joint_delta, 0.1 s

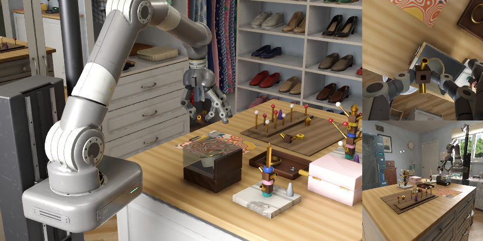R joints -84 32 4 84 -27 75 59, 108 611 234, 6 1 -100, 98 17 6, 23, tips 0 -24 176, 30 95 176, 0 22 178, -30 95 176. Torso joints 850. Base. Camera 868 -889 823, -46 82 -34, 87 48 -2

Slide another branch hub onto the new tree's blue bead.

R503498499501500502498485t500509497i500500500m500487496r500501500 B500500501
